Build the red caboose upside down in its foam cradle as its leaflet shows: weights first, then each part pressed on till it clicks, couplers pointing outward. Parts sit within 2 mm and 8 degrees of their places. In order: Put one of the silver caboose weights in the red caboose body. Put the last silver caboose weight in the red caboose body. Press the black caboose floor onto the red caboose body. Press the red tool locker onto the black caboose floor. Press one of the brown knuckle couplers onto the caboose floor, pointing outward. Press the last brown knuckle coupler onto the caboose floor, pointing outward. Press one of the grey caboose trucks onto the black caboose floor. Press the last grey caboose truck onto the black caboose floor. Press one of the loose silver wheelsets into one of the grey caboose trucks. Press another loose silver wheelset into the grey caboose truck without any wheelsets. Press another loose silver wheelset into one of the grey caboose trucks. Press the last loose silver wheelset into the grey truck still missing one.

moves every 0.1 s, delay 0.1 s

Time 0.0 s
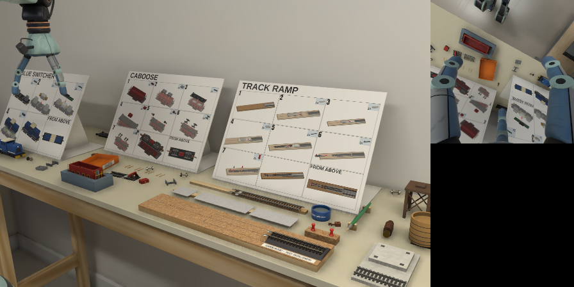C517 R379546545500600500423500563142t500418647i571541647m429541647e381487459

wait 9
R500501500t500501500i499500500m501500500
R498506502500499500500t500512500i490494500m510494500
R495513504500498500500
R492521506500496500500t500510499i491495499m509495499
R490528508500493500500t500507499i491495499m509495499
R488537511500490500500t500506500i490495500m510495500
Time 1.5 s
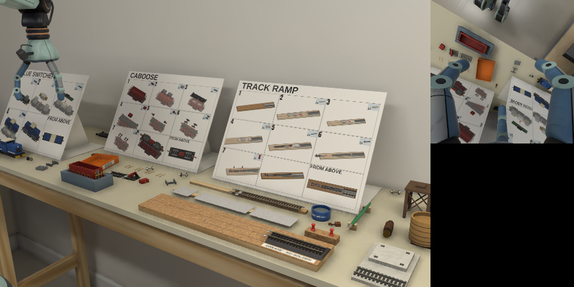C517 R377553547500600499420501559121t500432647i559534647m441534647e381487461

R486543513500488500500t500505500i490494500m510494500
R484547514501486500500t500506500i489494500m511494500
R483548514501484500500t500507500i490494500m510494500
R484547513500484500500t500508500i490494499m510494499
R485548513500485500500t500509500i490494495m510494495
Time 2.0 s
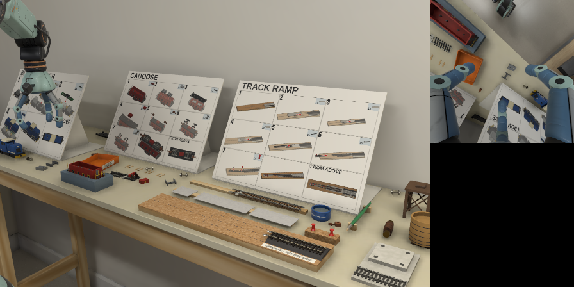C517 R368578554501600499407501537089t500442646i543525647m457525647e379491474

R486545512501486501500t500509500i490494491m510494491
R488541510501488501500t500509500i488493488m512493488
R491536507501491500500t500512495i490494491m510494491
R493530506501493500500t500512491i492495495m508495495
R496522503501495500500t500512488i498499498m502499498
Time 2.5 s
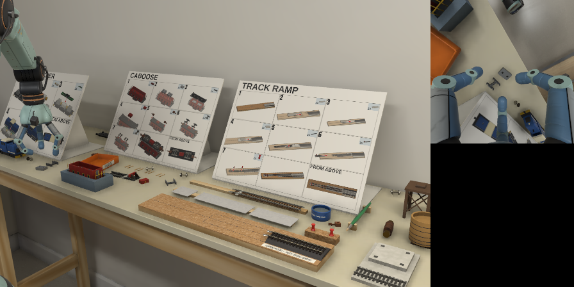C517 R362601559500600499401501515052t500459644i526515634m474515634e376497486

R498515501500497500500t500512491i497499499m503499499
R499507500t500509495
Rt500503502i497498499m503498499
Rt500501502i490494495m510494495
Rt500497500i500500501m500500501
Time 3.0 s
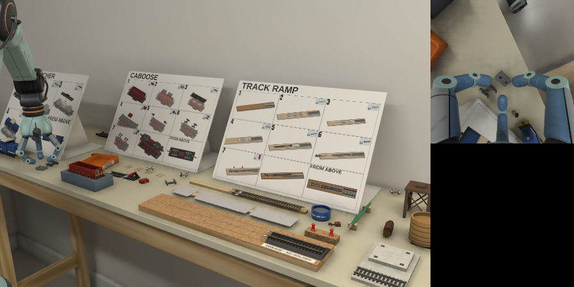C517 R361606560500600499401500511036t500472635i522513632m478513632e376498488

Rt500502498i503501502m497501502
R500501500t500502498
R500506500501500500500
R500512500502499500500
R500513500
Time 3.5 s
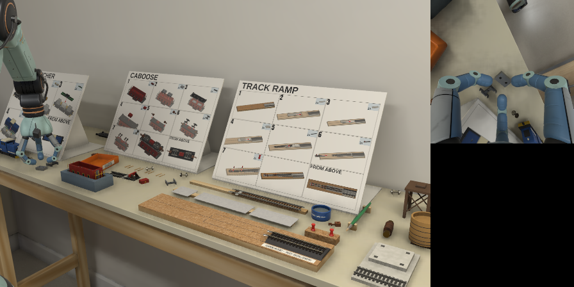C517 R361608560500600500401500511036t500474633i522512633m478513633e376499489

R500511500
R500507500
hold
hold
hold
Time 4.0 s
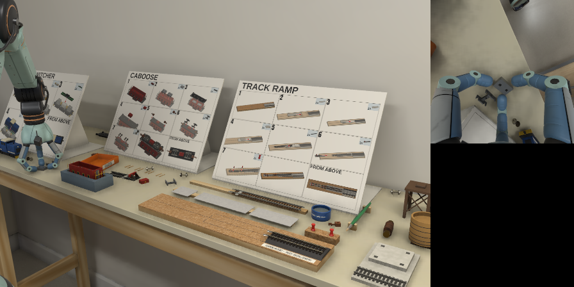C517 R361612560500600501401500510036t500474633i522513633m478513633e376499490

Rt500507500i495498500m505498500
hold
Ri495498500m505498500
Rt500503500i495497500m505497500
Rt500503500i496497500m505497500
Rt500503500i498498500m500499500
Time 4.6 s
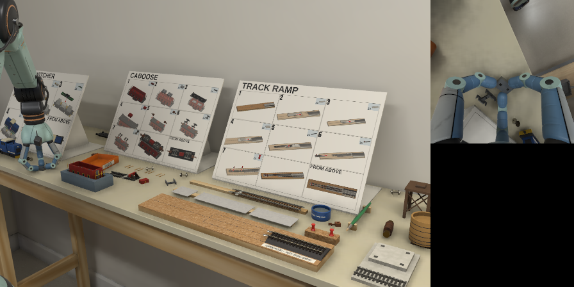C517 R361612560500600501401500510022t500481633i517510634m483509634e376499490

Rt500500499i497499498m503499498
Rt500501497i494497496m506498496
R500499500t500501498i495497496m505498497
R500498500i495498497
R500494500
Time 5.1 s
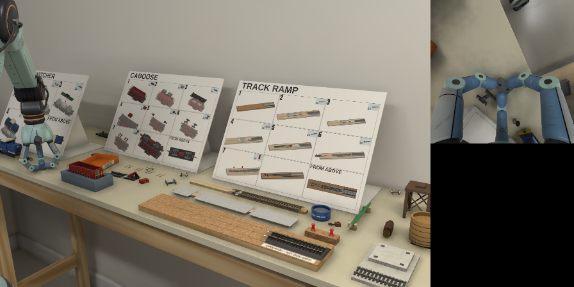C517 R361612560500600501401500510021t500482631i517508633m483509633e376499490

R501488499500501500500
R507483495500504500500i494499497m506499497
R515479489500507500500
R526477482499510500500
R535479476499513500500m506499496
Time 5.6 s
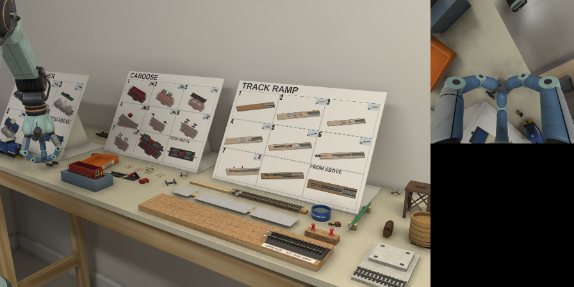C517 R367602555500600501402500520020t500482631i516508633m483508633e379495481

R540482472500515500500i493499497m507498496
R542484470500517500500i493499496
R542487470499517500500
R541490472499515500500
R537495475499513500500i492499496
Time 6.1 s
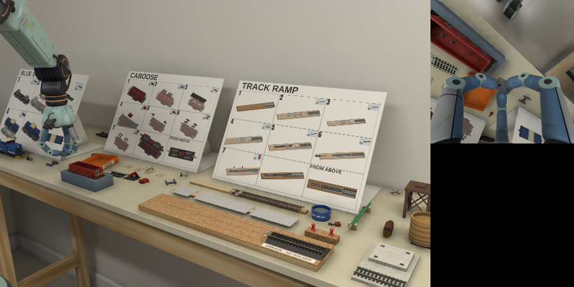C517 R392594539499600501414499550020t500482632i516508633m483508633e383489464

R531500479499510499500
R522506485499507499500
R512510491499504499500i492500496
R505509496
R501504499500501500500
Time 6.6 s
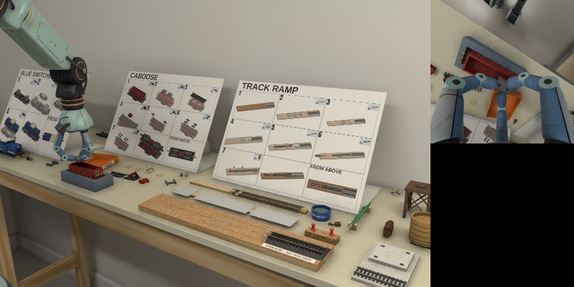C517 R400597533500600500419500558021t500482632i516508633m483508633e384488461

R500501500t500499501i494500497m506500497
hold
Rt500501499i496499497m505499497
Ri495498497m505498497
Rm506498497
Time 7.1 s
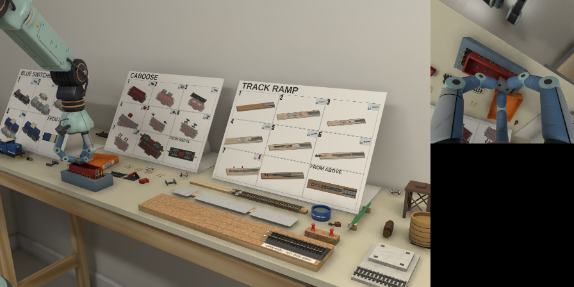C517 R400597533500600500419500559021t500482632i517508632m483508633e384488462

Ri494498497
R500501500t500502499
R500504501499499500500
R499505502499498500500
R499505501
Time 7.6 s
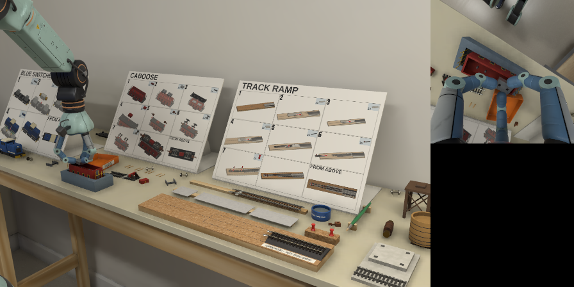C517 R400599533500600499418500558021t500482631i517508632m483508633e384488463

R500504500
R500503500
R500502500
R500502500m506498496
hold
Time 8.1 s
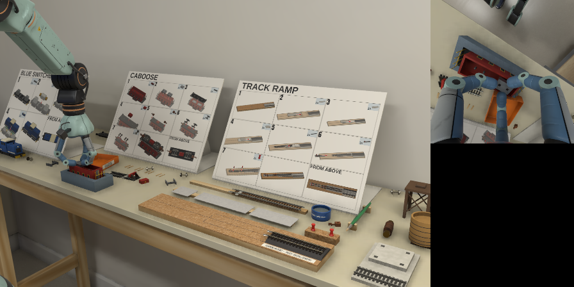C517 R400600533500600499418500557020t500482631i517508632m484508632e384489464

R500500500
Rm506498497
Ri493499496
hold
hold
hold
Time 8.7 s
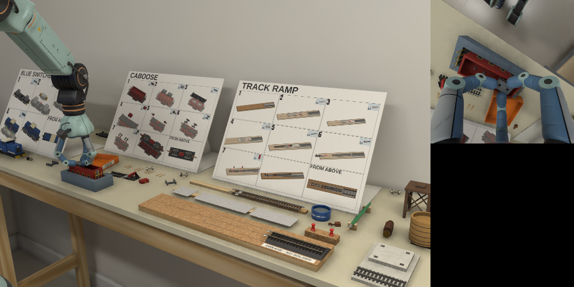C517 R400600533500600500418500557020t500482631i517508632m483508632e384489464

hold
Rt500501499i496499498m503499498
Rt500501500i499500500m501500500
Rt500498500i502501500m498501500
Rt500496500i504502500m496502500
Rt500493500i506504500m494504500
Rt500494501i505504500
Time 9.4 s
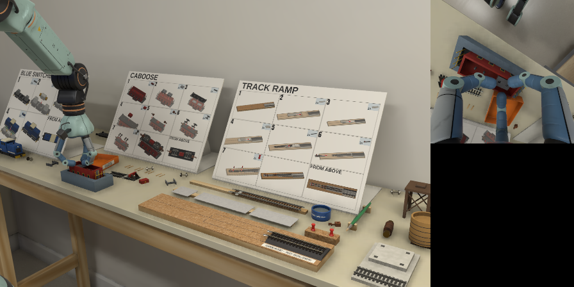C517 R400600533500600500418500557028t500478632i520510632m480510632e384489464

Ri503503500m497503500
hold
Ri500501500
hold
R500498500
R500492500500503499500
R500486500500509499500
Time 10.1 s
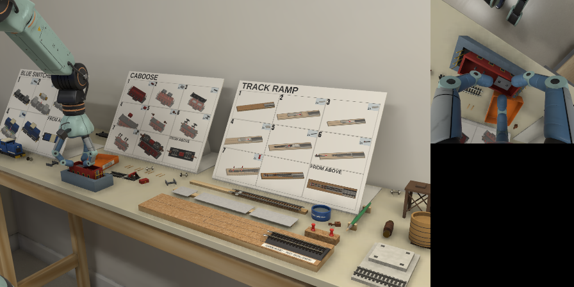C517 R400599533500600500418500558036t500474632i522513632m477513632e384488463

R499481499500517500500
R499481499500521500500
R499487500500517500500
R499493500500511500500
hold
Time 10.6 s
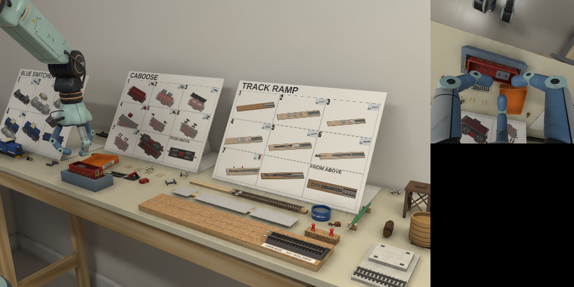C517 R400591533501600500439501579036t500474632i522513632m477513632e383487459

hold
hold
R500499500
R500495500e500495500
R500488500e499488500
R500483500e499482500
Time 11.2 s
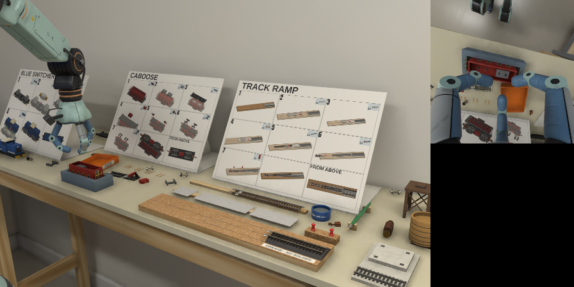C517 R400589533501600500440501580036t500474632i522513632m477513632e383485458

R500478500e499480499
R501473501e498479498
R501475501e499479499
R500478500e499479499
R500479500e499480500
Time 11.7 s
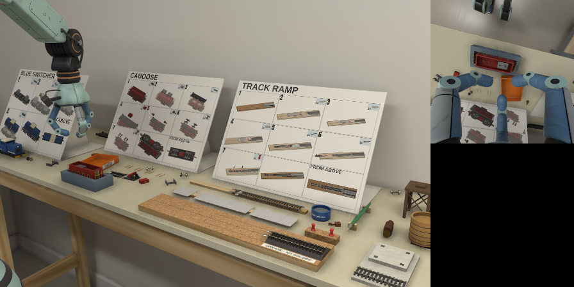C517 R400576533501600500440501580036t500474632i522513632m477513632e382473458

R500480500e500480500
R500480501e500479501
R501480501e500478501
R501478501e500478500
R500479500e499478500
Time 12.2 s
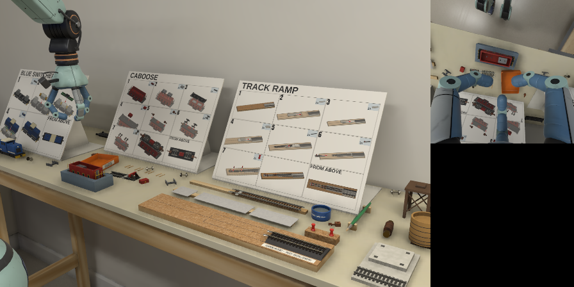C517 R400563533501600500440501580036t500474632i522513632m477513632e382462458

R500479500e500477500
R500481501e500477502
R501483501500500500500e500477502
R500483500e500477502
R499486499e500477504
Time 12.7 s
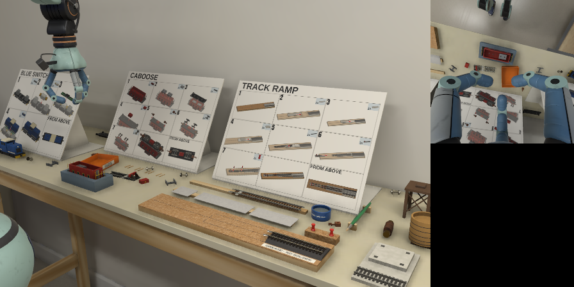C517 R400553534501600500440501580036t500474632i522513632m477513632e382450459

R499493499e500483505
R500500499
hold
R498498498500500500500
hold
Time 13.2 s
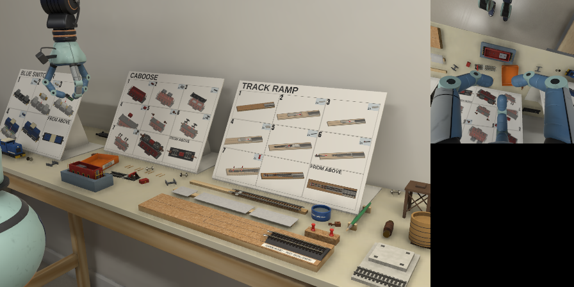C517 R400551533501600499440501580036t500474632i522513632m477513632e382445460

hold
hold
B500502500
B500505500
B501508500
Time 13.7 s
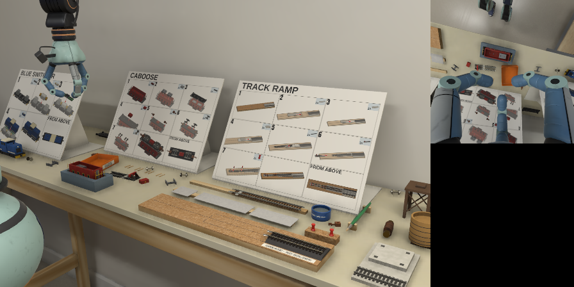C517 R400551533500600499440501580036t500474632i522513632m477513632e381445461

B501511500
R500500501 B501515500
B501518500
B502520500
B502522500
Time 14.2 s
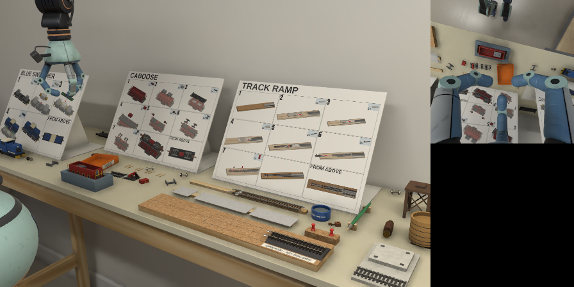C517 R394551538501600499440501580036t500474632i522513632m477513632e375445467

B502525500
B502528501
B502530501
B502532500
B502533500
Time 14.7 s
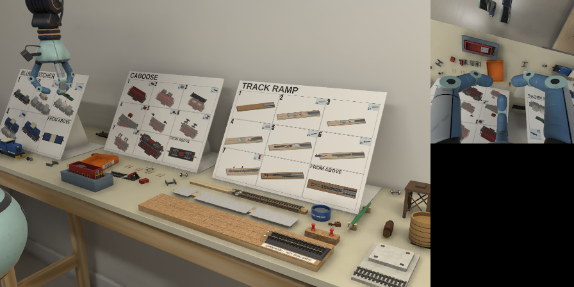C517 R383551549501600499440501580036t500474632i522513632m477513632e364445477

B503535500
B503536500
B503537500
B503538501
B503539501
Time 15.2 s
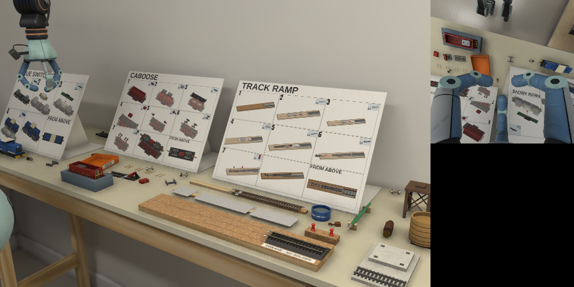C517 R369551563501600499440501580036t500474632i522513632m477513632e349445491

B502539500
B502538500
B503538500
B503539500
B503539500
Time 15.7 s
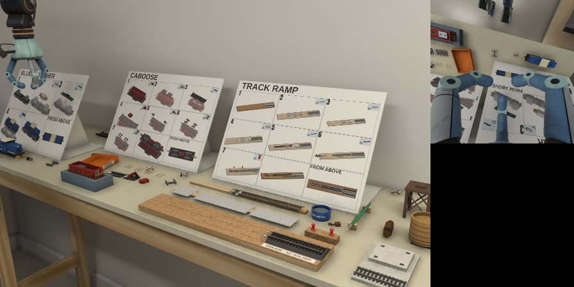C517 R353551577501600500440501580036t500474632i522513632m477513632e334445506

B503538501
B503536501
B502534500
B502532500
B502531500
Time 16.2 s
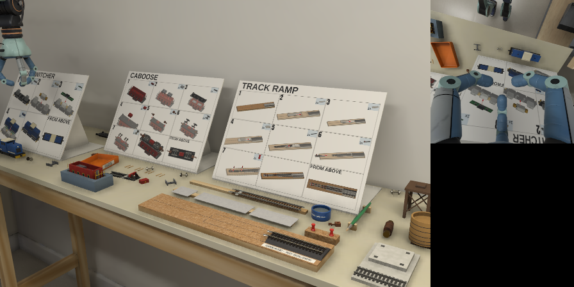C517 R338551591501600499440501580036t500474632i522513632m477513632e319445519

B502529500
B502526500
B502524500
B502522500
B502519501
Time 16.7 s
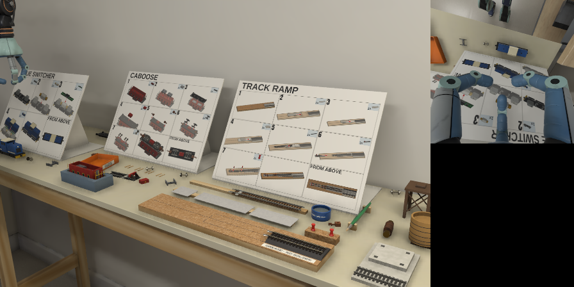C517 R327551601501600499440501580036t500474632i522513632m477513632e309445529

B501516501
B501513500
B501510500
B500507500
B500504500
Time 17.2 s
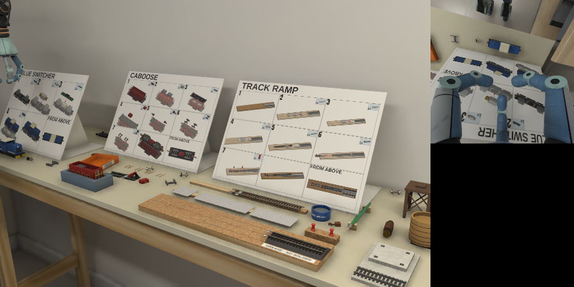C517 R322551607501600499439501580036t500474632i522513632m477513632e304445534

hold
hold
R503504505500501500500
R506507511500502500500
R510505517500502500500
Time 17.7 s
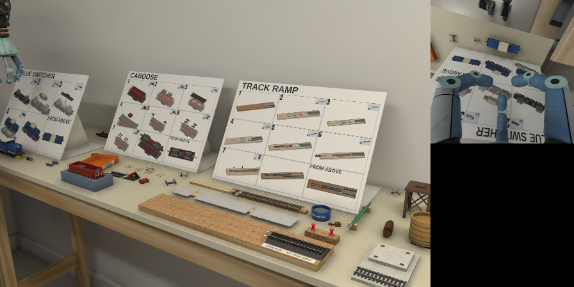C517 R322552608501600499440501580036t500474632i522513632m477513632e305446537

R514499522
R518486526500501500500
R521474529
R524472534
R525476538
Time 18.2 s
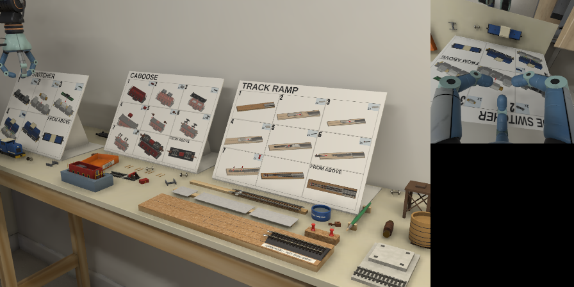C517 R331545622500600499442501581036t500474632i522513632m477513632e309449548

R526483542
R526490544
R526498546501501500500
R525506546501505499500
R522515542501517499500
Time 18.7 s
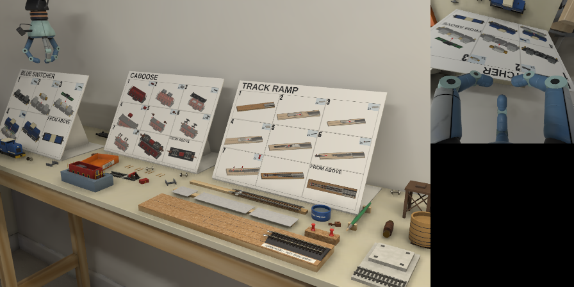C517 R345539646500600499443501582036t500474632i522513632m477513632e318461569

R518522538501530500500
R515529534501539500500
R512535530501542500500
R509540525501542500500
R506545521501542500500
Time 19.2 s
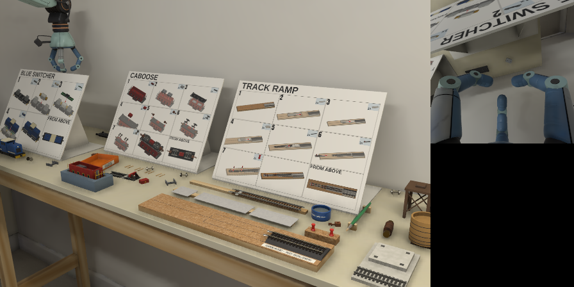C517 R353553665500600499503501600036t500474632i522513632m477513632e325480586

R503549517501539500500
R502551514501534499500
R500552511501526499500
R499552508501518500500
R499551505501510500500
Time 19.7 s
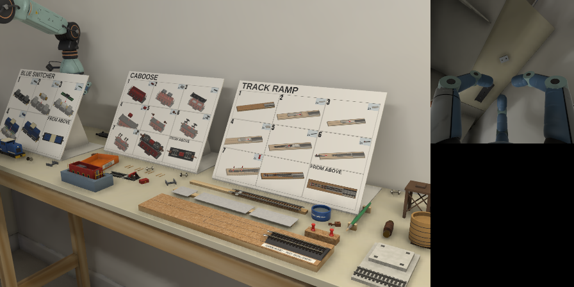C517 R355580673500600499560501580036t500474632i522513632m477513632e327495596

R500546503
R500540501
R500532500
R499525499500500500500
R499517499
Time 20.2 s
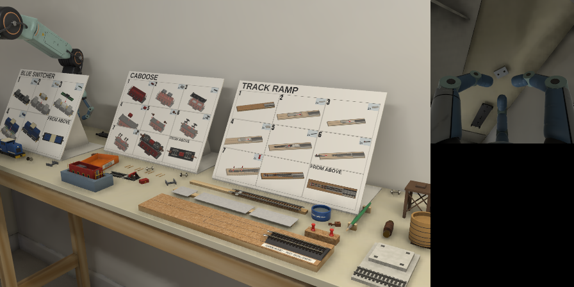C517 R355603674500600499565501576036t500474632i522513632m477513632e329505600

R500509499
hold
R500500500
hold
R499501500
R499506500
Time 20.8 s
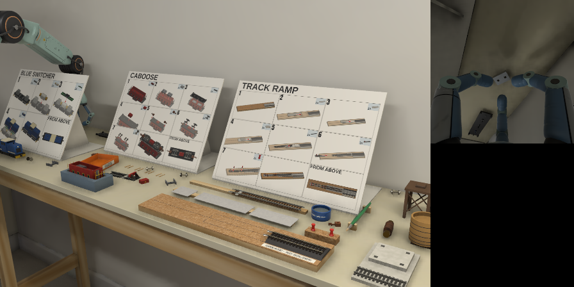C517 R354606674500600499565501576036t500474632i522513632m477513632e329506600

R499512500500501500500
R499513500
R499512500
R500507500
hold
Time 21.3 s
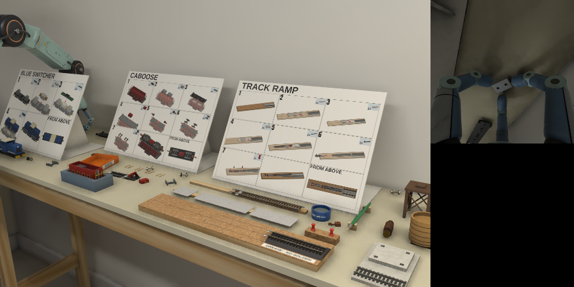C517 R354612674500600499565501576036t500474632i522513632m477513632e329509602

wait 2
Rt500505500i496498500m504498500
hold
Rt500504500i496498500m504498500
Rt500503500i496498500m504498500
Rt500503500i496498500m504498500
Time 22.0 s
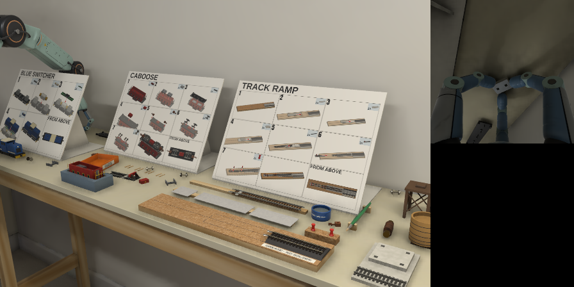C517 R354612674500600499565500576027t500479633i518511632m481511632e329509602

Rt500503500i496498500m504498500
Rt500501500i496497500m502499500
Rt500500499i498499499m502498499
Rt500503497i496498497m505497496
Rm505496496
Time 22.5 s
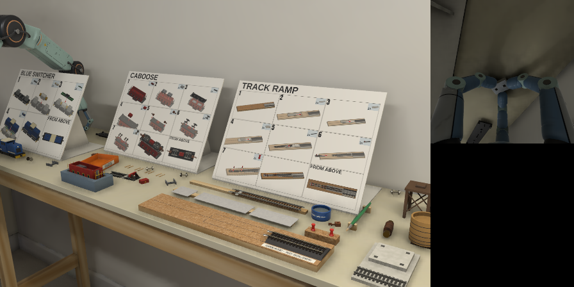C517 R354612674500600499565501576021t500481633i514508632m484510633e329509602

Rt500505498i496498498m506496496
Rt500504498i498499499m505496497
R500499500i499499500m504496498
R500498500
R500494500m504495497
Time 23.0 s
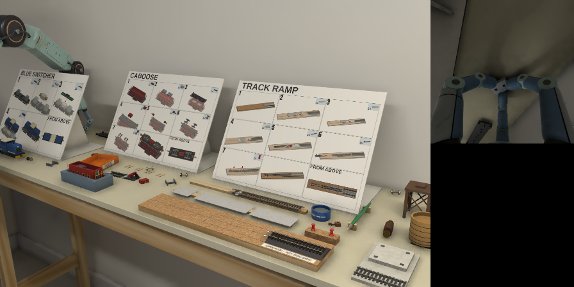C517 R354612674500600499565501576020t500481633i514508632m484510633e329509601

R501488499
R505481496
R510474491
R515468486500498500500
R519462482500495500500t500503498m503496497
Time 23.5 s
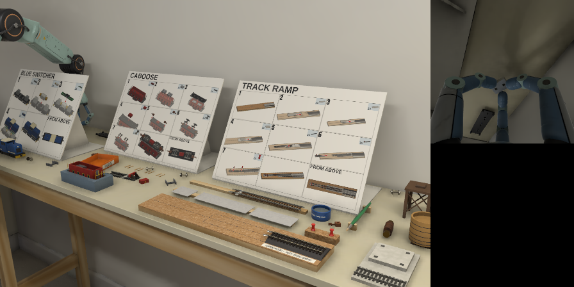C517 R357602671500600500565500576019t500481633i513507632m484510633e330500597

R521459481500493500500t500503499
R522456481500491500500
R523455481499490500500i499500499
R522455482499490500500t500504498i498499499m503495497
R521455481500490500500i498499499
